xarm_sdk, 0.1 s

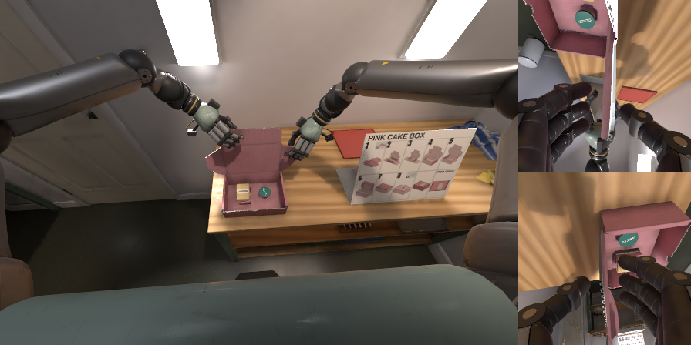R 577 -159 1013, -8 50 -86, -100 0 10, 30, tips 0 -25 145, 23 23 147, 0 23 147, -23 23 147. L 585 46 1095, -7 -71 -70, 99 -1 -10, 32, tips 0 26 145, 23 -23 147, 0 -24 146, -23 -23 146. Base. Head -4 54. Camera 129 -5 1502, 58 -4 -81, -7 -100 0
right.set_servo_cartesian([577.0, -159.0, 1013.3, 173.6, 29.9, -93.2])
right.set_gripper_position(205)
right.move_thumb(0.0, -25.1, 144.7)
right.move_index(23.0, 23.2, 146.5)
right.move_middle(0.0, 23.1, 146.6)
right.move_ring(-23.0, 23.1, 146.6)
left.set_servo_cartesian([584.8, 45.5, 1095.1, -171.9, 44.8, 95.4])
left.set_gripper_position(214)
left.move_thumb(0.0, 25.6, 144.7)
left.move_index(23.0, -23.1, 146.6)
left.move_middle(0.0, -23.9, 146.2)
left.move_ring(-23.0, -23.5, 146.4)
base.move(0.0, 0.0, 0.0)
head.move(-3.9, 53.9)

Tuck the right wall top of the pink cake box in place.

right.set_servo_cartesian([577.0, -159.1, 1013.4, 173.5, 29.9, -93.2])
right.set_gripper_position(151)
right.move_thumb(0.0, -21.1, 144.7)
right.move_index(23.0, 18.2, 146.5)
right.move_middle(0.0, 18.1, 146.6)
right.move_ring(-23.0, 18.0, 146.6)
left.set_gripper_position(165)
left.move_thumb(0.0, 21.6, 144.7)
left.move_index(23.0, -18.0, 146.7)
left.move_middle(0.0, -19.9, 146.2)
left.move_ring(-23.0, -18.4, 146.4)
base.move(0.1, 0.0, 0.0)
